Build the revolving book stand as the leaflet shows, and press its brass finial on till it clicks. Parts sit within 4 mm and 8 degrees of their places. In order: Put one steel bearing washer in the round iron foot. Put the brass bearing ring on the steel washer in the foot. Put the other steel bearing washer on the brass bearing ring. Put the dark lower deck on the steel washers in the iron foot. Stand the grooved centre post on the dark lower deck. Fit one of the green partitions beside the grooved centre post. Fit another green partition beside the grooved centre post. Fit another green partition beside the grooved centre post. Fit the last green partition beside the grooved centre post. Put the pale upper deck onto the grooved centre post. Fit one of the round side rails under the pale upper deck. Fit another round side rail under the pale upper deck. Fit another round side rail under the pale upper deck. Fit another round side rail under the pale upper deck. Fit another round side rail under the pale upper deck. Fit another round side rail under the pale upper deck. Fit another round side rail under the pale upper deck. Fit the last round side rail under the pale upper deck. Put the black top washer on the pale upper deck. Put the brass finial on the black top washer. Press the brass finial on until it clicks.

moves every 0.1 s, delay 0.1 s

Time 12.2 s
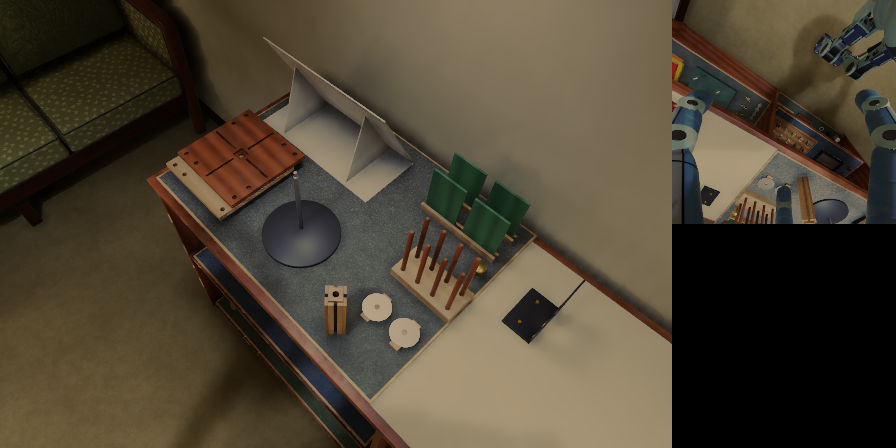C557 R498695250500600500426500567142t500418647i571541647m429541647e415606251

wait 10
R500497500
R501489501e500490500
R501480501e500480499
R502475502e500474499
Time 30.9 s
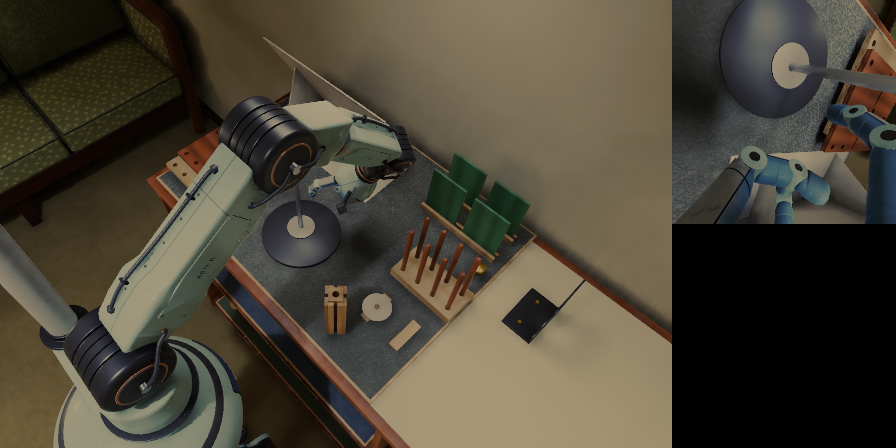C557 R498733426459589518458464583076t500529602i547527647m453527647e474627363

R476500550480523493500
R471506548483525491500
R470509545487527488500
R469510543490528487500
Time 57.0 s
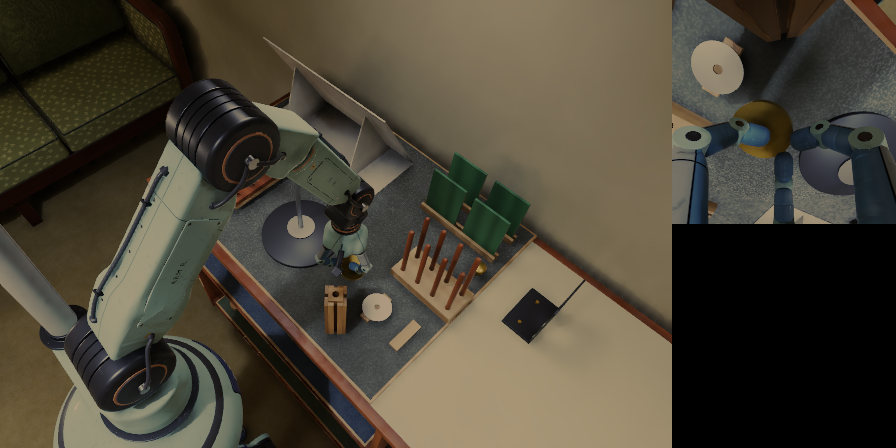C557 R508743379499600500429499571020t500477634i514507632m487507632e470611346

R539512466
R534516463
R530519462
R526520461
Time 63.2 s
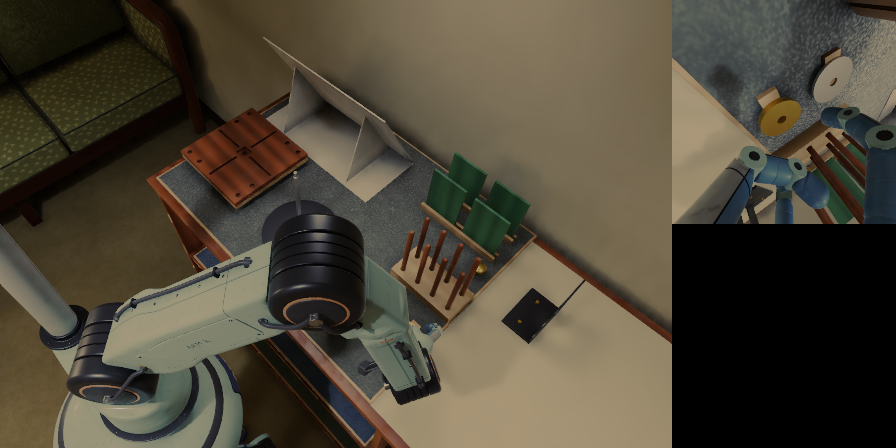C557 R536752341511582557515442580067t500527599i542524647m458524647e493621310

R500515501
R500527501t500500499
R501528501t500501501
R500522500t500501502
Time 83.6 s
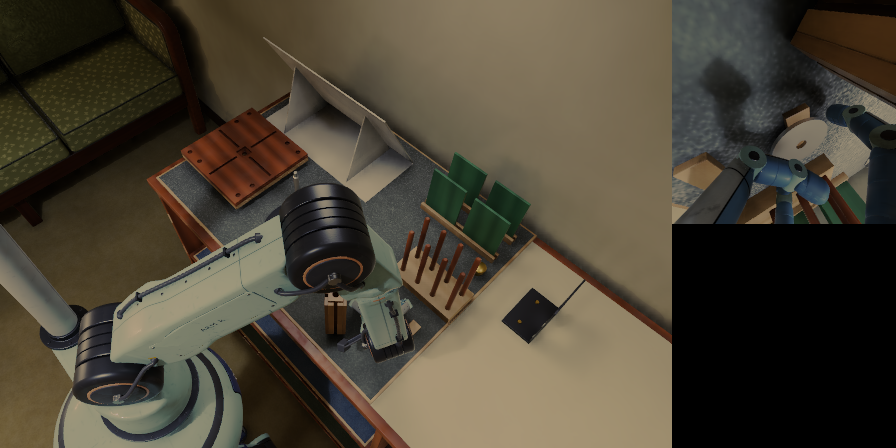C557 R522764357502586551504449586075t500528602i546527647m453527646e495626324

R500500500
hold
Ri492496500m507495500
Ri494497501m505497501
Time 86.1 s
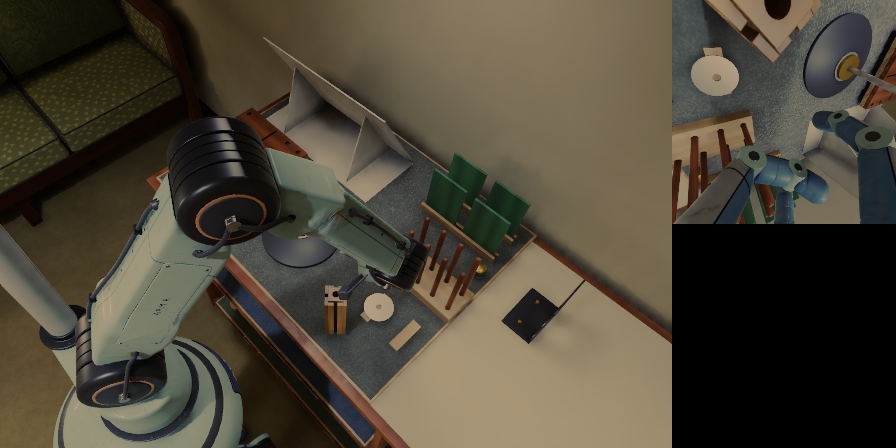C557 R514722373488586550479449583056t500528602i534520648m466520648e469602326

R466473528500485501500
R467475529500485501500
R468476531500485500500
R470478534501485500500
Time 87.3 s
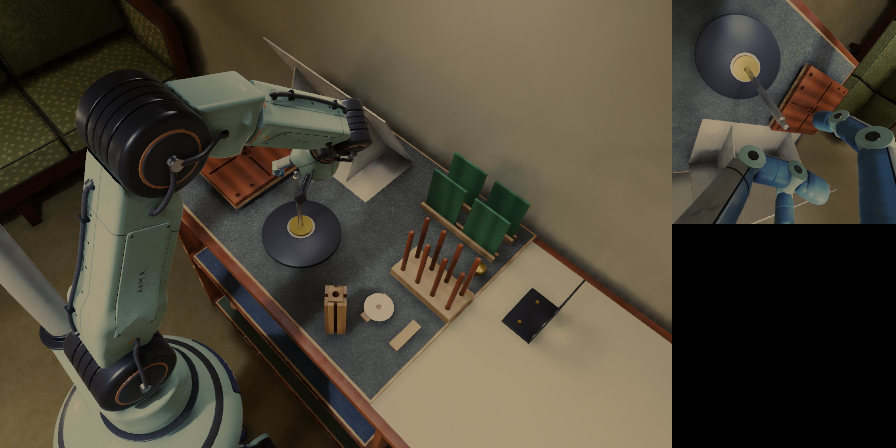C557 R481698409466586538442449564056t500528602i534520648m466520648e449595336

hold
R507510490500503500500
R514520478500507500500
R521525469500510501500
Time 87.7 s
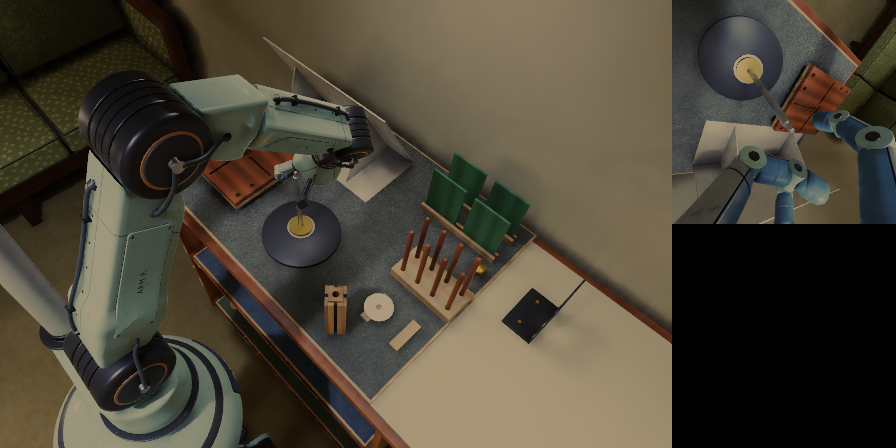C557 R483701406467586539444449565056t500528602i534520648m466520648e450596336

R526527465500512500500
R529528464500515500500
R530526465500516500500
R531526465499517499500
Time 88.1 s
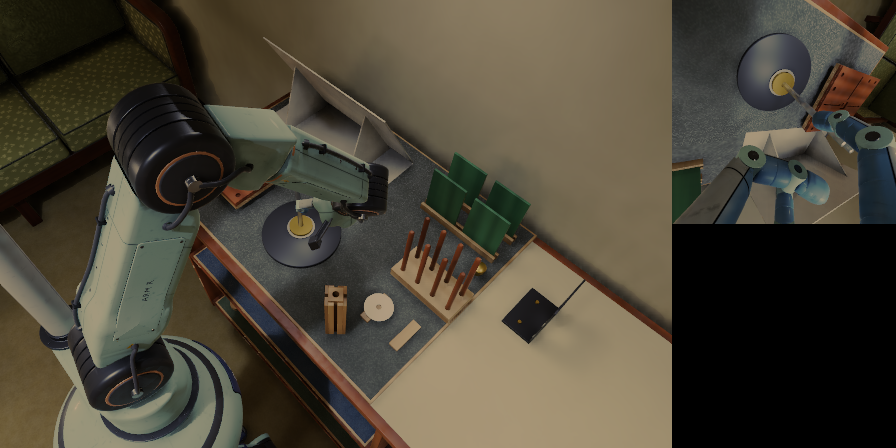C557 R495713392474585546459448575056t500528602i534520648m466520648e456597332

R532526465499517499500
R533525465500518499500
R533525466500518500500
R532527466499518500500
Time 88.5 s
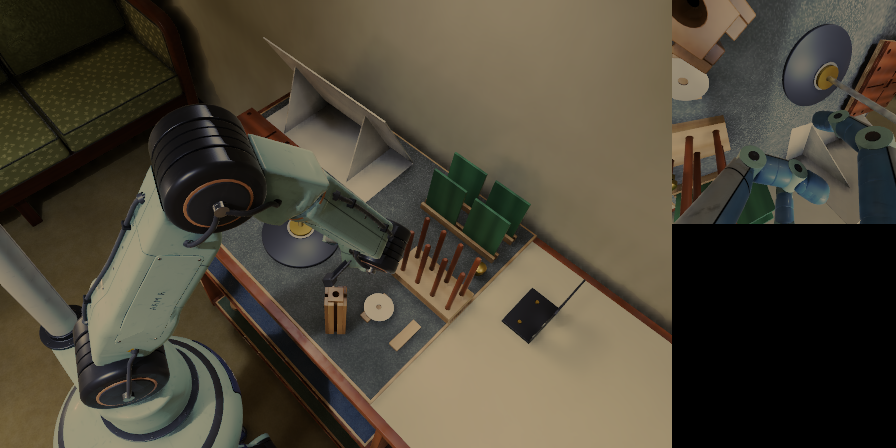C557 R509724377487585551479448583056t500528602i534520648m466520648e465600328

R531529467499518499500
R527533469499517499500
R522538471500516499500
R513543477500515499500
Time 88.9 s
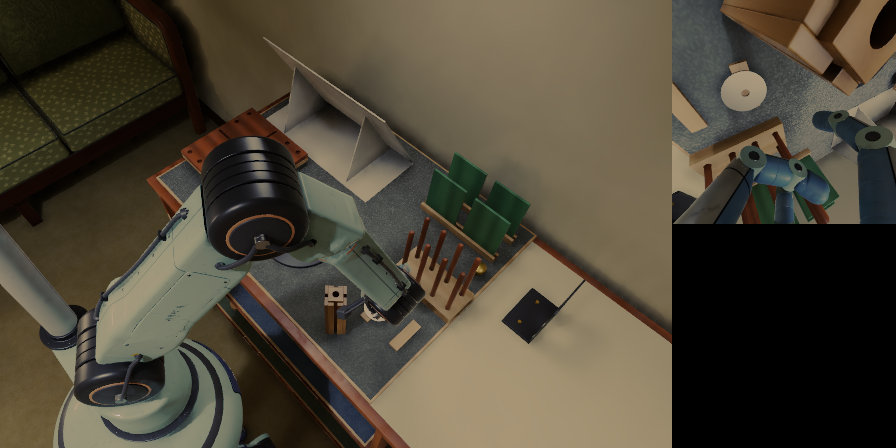C557 R522737363500586552501448586056t500528602i534520648m466520648e477607324

R504546483500513500500
R495539492500509500500
R491529498499506499500
R493515501
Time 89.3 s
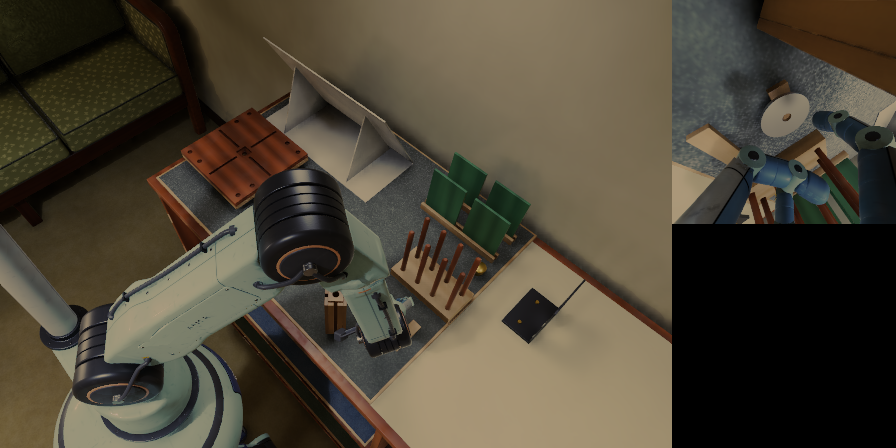C557 R523755356508585551515448584056t500528602i534520648m466520648e489618322

hold
R500500500
R500500500
Ri511506499m489506499
Ri513507499m487507499
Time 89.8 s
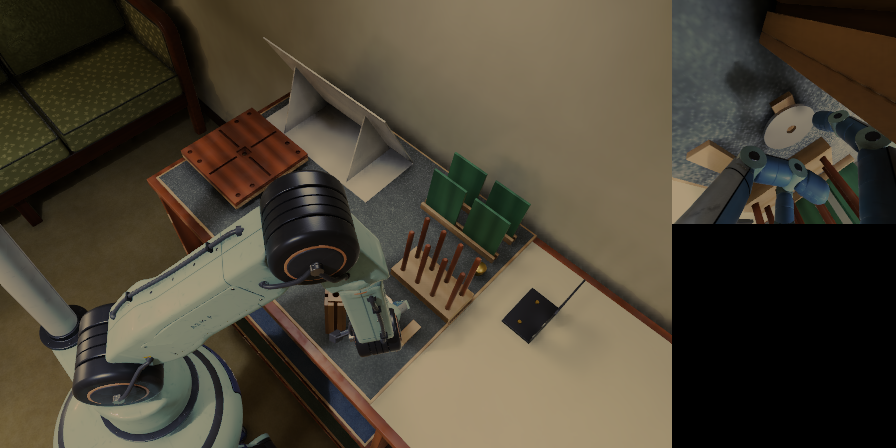C557 R522757356510586550516449584057t500528602i535520648m466521648e490620324

Ri511506499
hold
hold
hold
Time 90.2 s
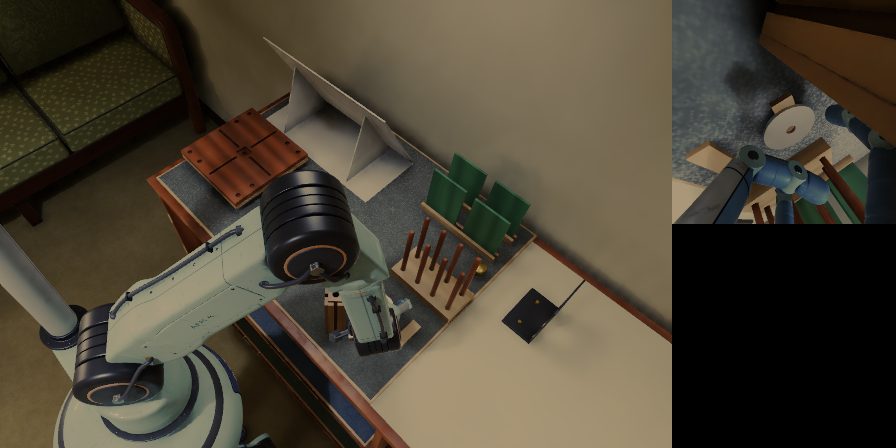C557 R521757357510586550516449584075t500528602i546527647m454527647e490620324

hold
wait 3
R500508500
R500516500
R500517500
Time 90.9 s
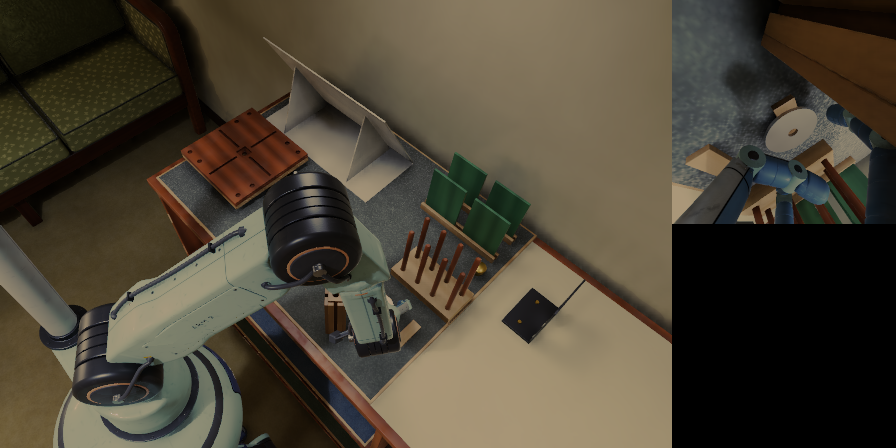C557 R521760357510586550516449584075t500528602i547527647m453527647e491621324

R500513500
R500508500
hold
hold
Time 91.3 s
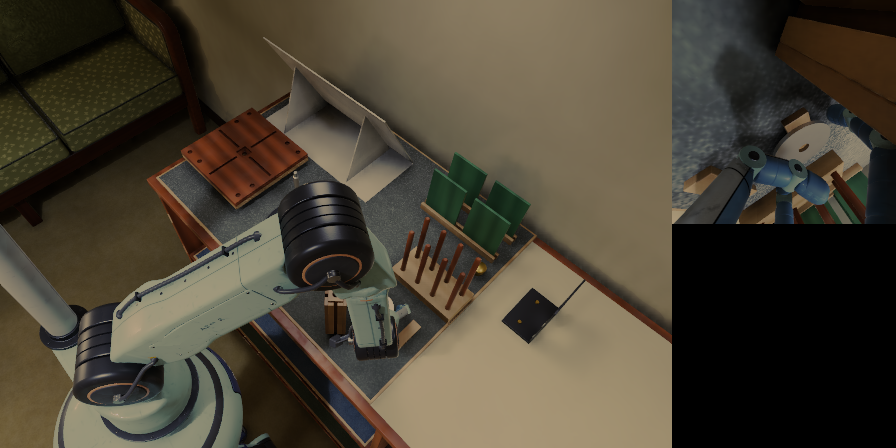C557 R522764357510586550516449584075t500528602i547527647m453527647e495626324

hold
Ri492496500m507495500
Ri494497501m506497501
Ri494497501m505497501
Ri495497501m505497501
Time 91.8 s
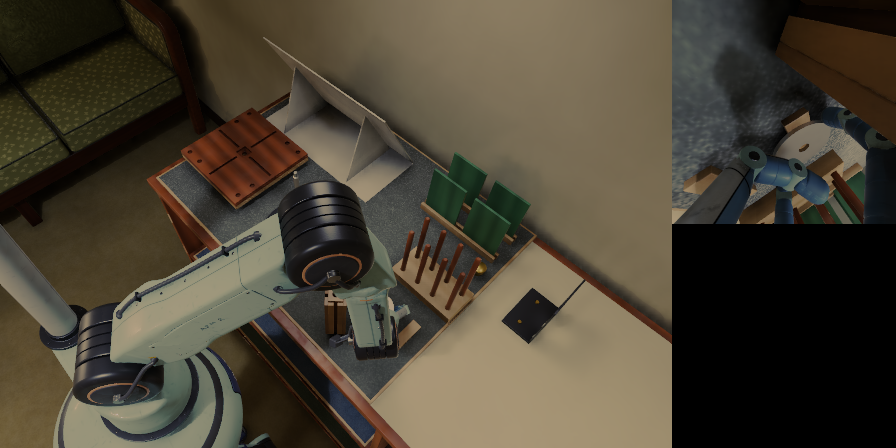C557 R521764357510586550516449584067t500528602i542524647m458524647e495626324

Ri494497500m505497500
Ri494496500m506497500
Ri494496500m506497500
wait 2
Ri494498499
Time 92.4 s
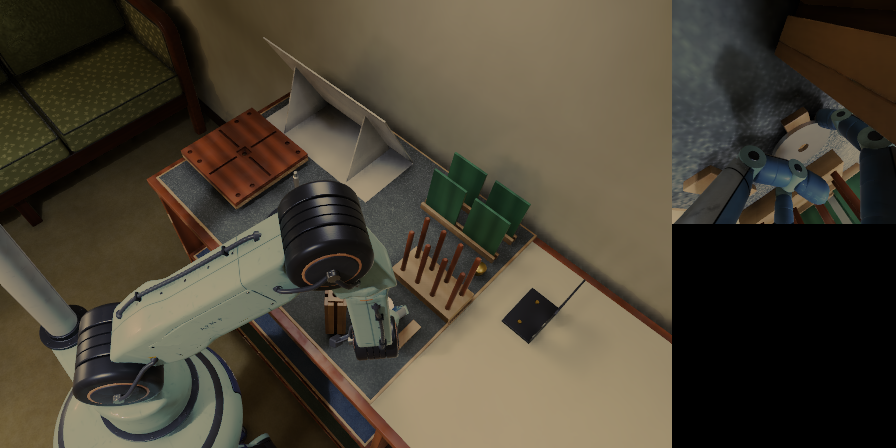C557 R522764357510586550516449584061t500528602i538521648m462521648e495626324

R500499499
hold
R500498500
R500495501
R500491500
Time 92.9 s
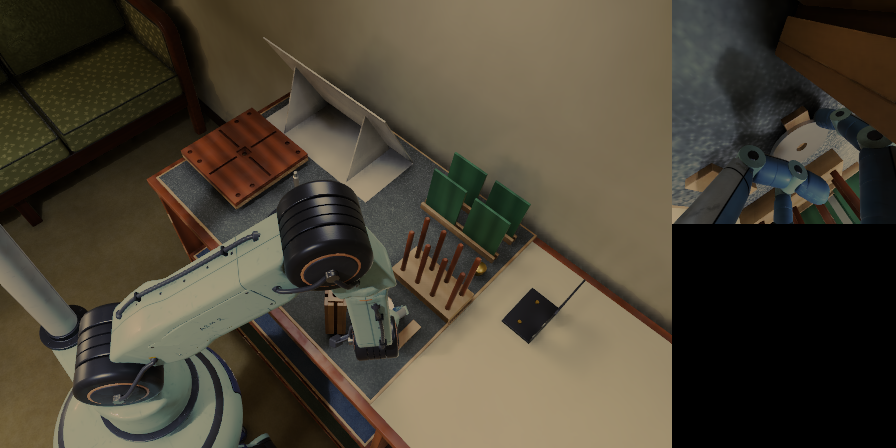C557 R521764356510586550516449584060t500528602i537520648m462520648e494625324

R500487500
R500486500
R500491500
hold
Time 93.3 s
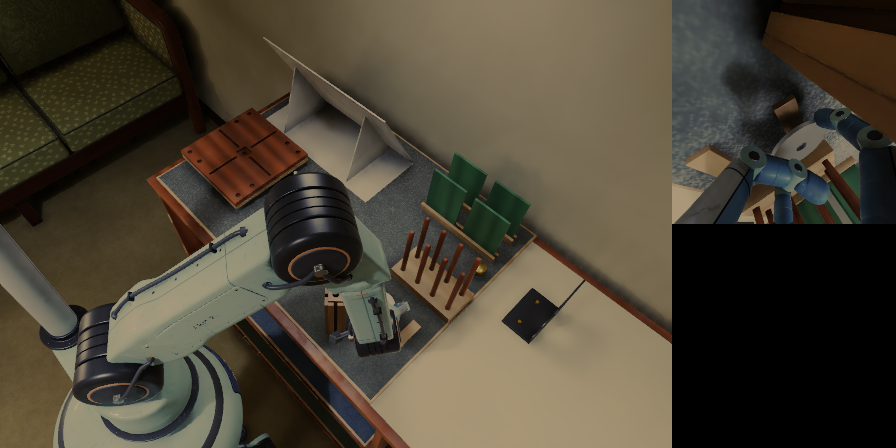C557 R522759357510586550516449584060t500528602i537520648m462520648e491621324

R500499500
hold
hold
hold
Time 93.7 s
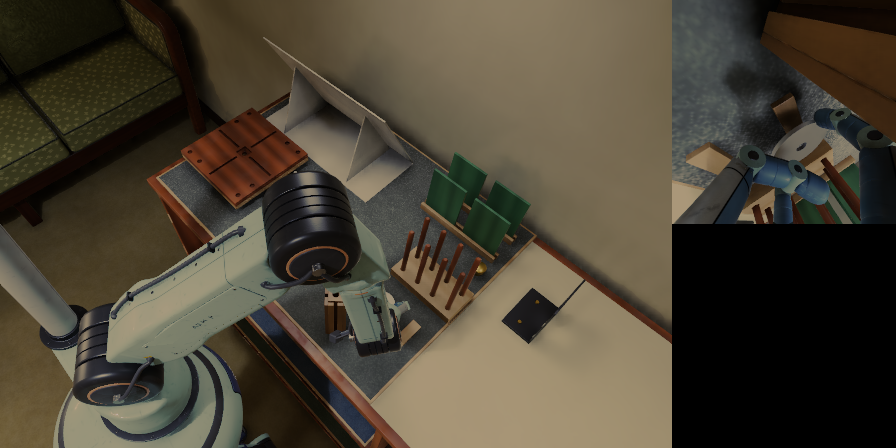C557 R522758357510586550516449584060t500528602i537520648m462520648e491621324

R505485497
R509468496
R505456502500497500500
R498452510500494500500
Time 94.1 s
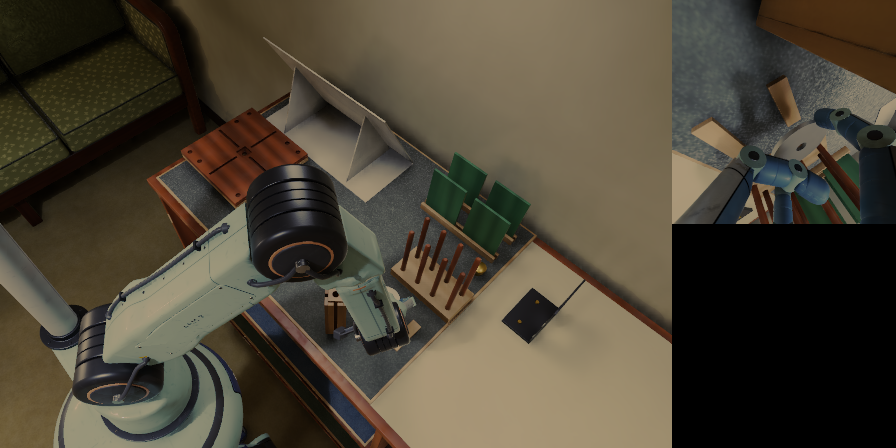C557 R524749356510586551516449584060t500528602i537520648m462520648e487616322

R490451519500491500500
R481456527500488501500
R476461532500485501500
R473465534500484501500
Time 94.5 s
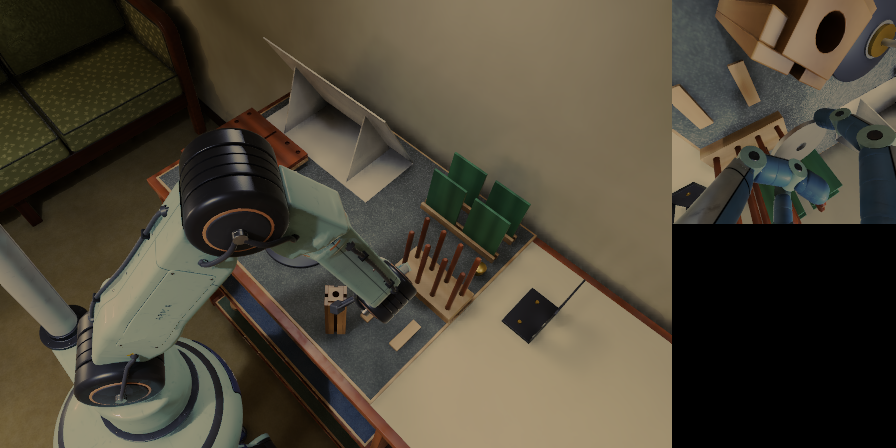C557 R518729365502586551503449586060t500528602i537520648m462520648e472603323

R471469535501483501500
R470471536501483500500
R469472537500482500500
R469473537500482501500
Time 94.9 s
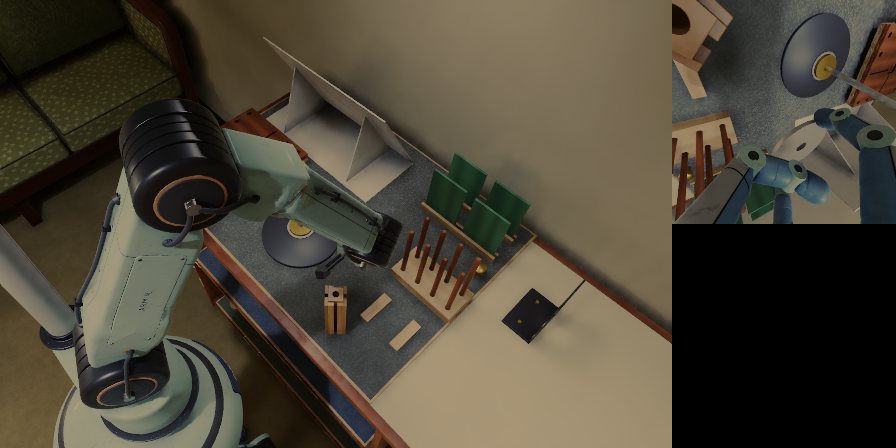C557 R505716380490586550481449584060t500528602i537520648m462520648e460597327

R469475537501483501500
R469475538501484501500
R468476538501486501500
R469478537501487500500
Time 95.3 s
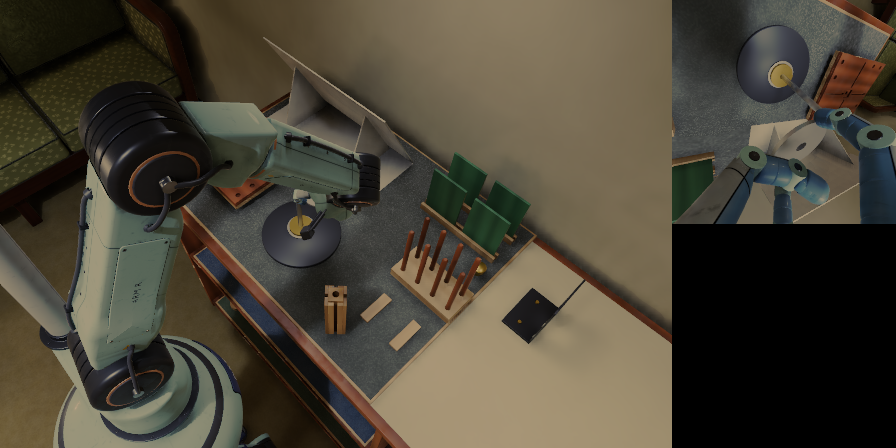C557 R489704399476586545460449576060t500528602i537520648m462520648e450594331

R473483531501490500500
R480489523501493501500
R489495513
hold
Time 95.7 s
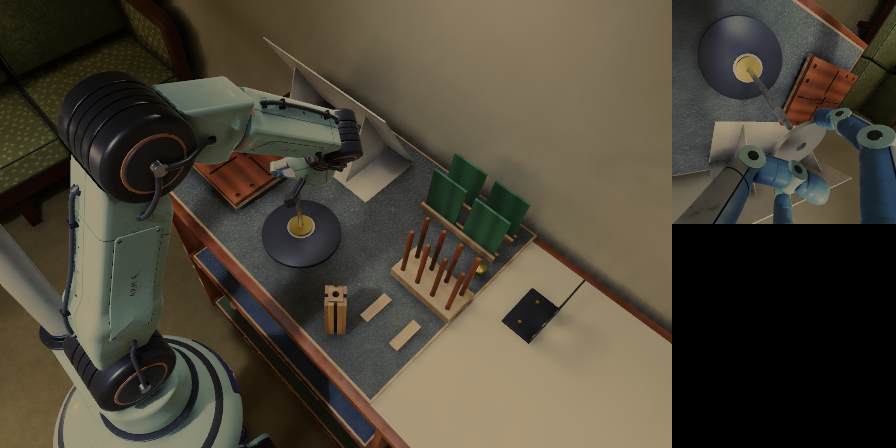C557 R480698409471586542452449571060t500528602i537520648m462520648e447594333

hold
hold
R501509501504500503500
R501518502508500505500
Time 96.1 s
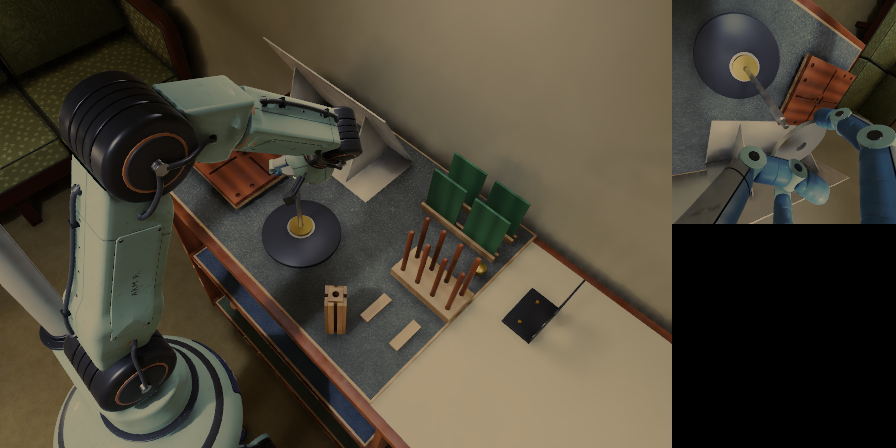C557 R480699409470585543452448570060t500528602i537520648m462520648e447594333

R502521502507500503500
R501518500504500501500
R499516500502500501500
R500516500
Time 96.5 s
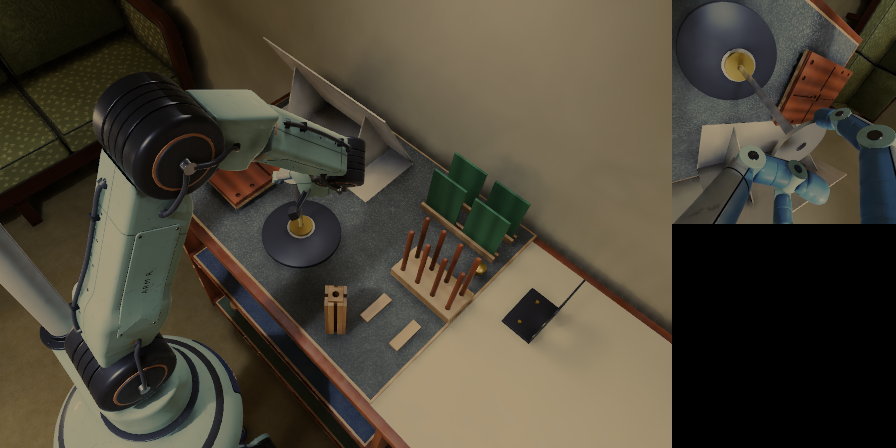C557 R480707410467580550454440566060t500528602i537520648m462520648e453597337

R501519500
R500522500
R500531500
R500539500
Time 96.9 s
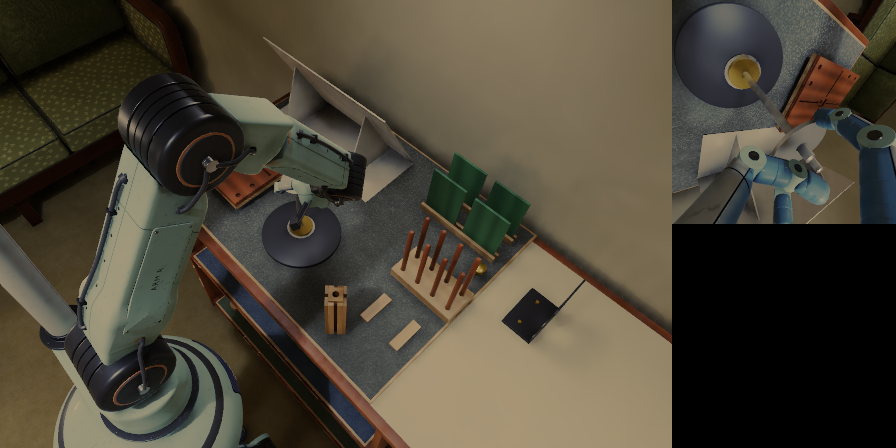C557 R480716410466580550455440566060t500528602i537520648m462520648e457600340

R501544500
R501544500
R500545500
R500545500
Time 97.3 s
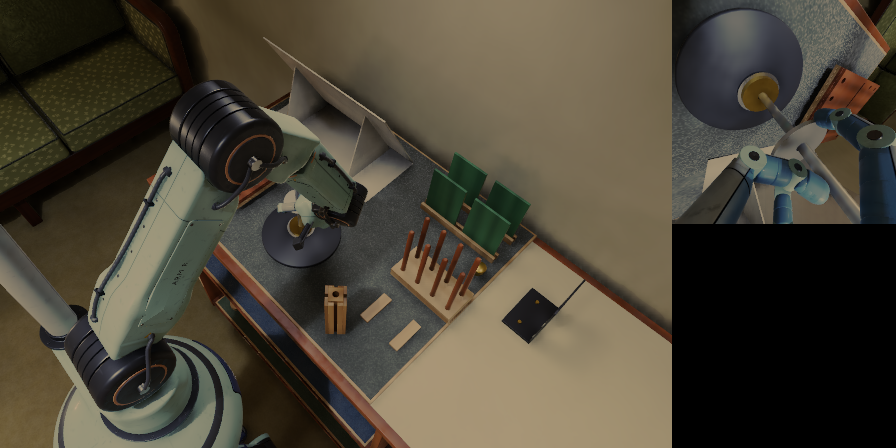C557 R480736410466580550455440566060t500528602i537520648m462520648e466609348

R500542500
R500537500
R500527500
R500518500
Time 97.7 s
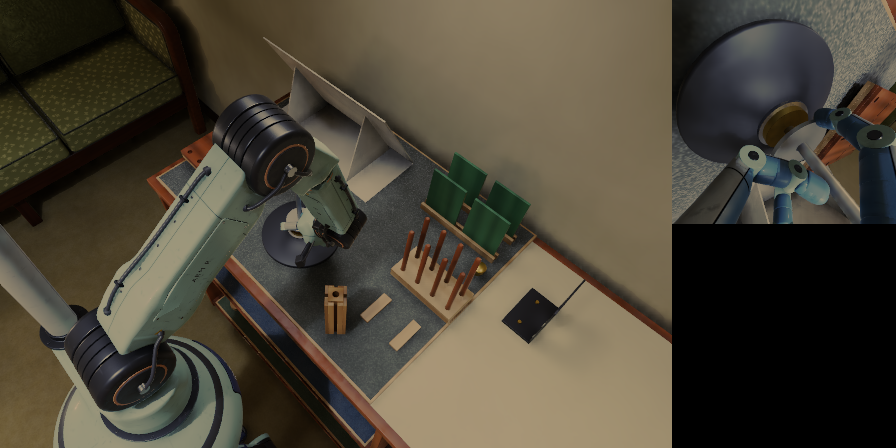C557 R480753410466580550455440566060t500528602i537519648m462520648e475621356

R500508500
R500502500
hold
hold
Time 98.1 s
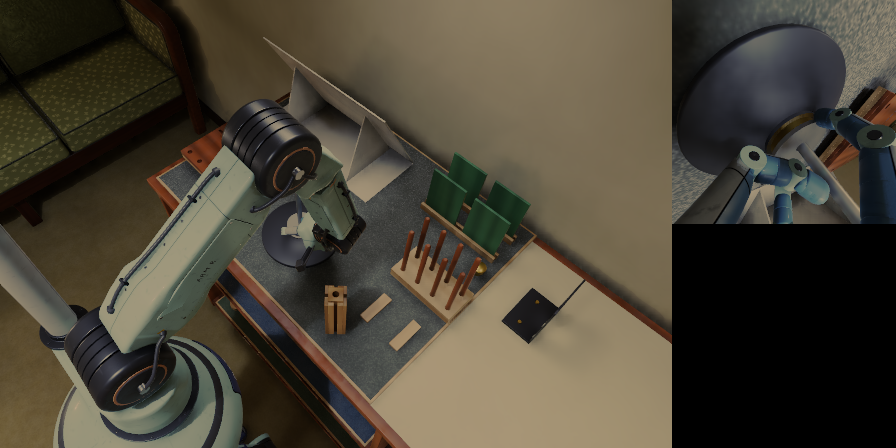C557 R480756410466580550455440566060t500528602i537519648m462520648e477625358

Ri508505500m492505500
hold
Ri508505500m492504500
Ri506504499m494504499
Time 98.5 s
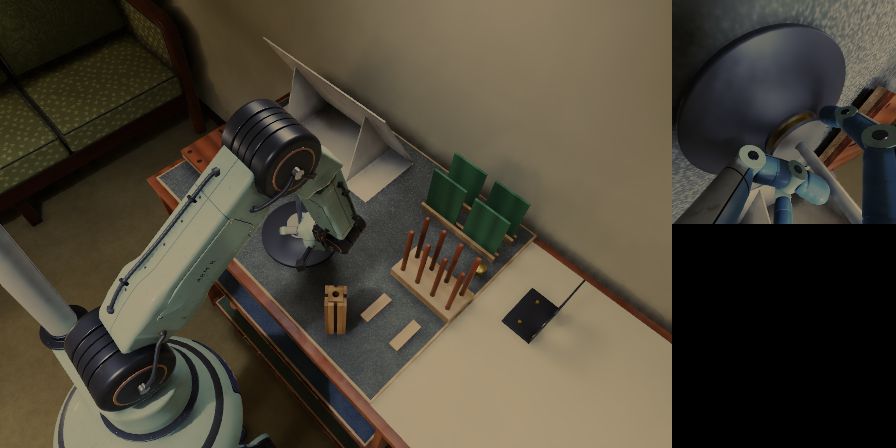C557 R480756410467580550455440566069t500528602i543523648m456524648e477625358

Rm497503499
Ri502502499m499502499
Ri500501499
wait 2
R507492490
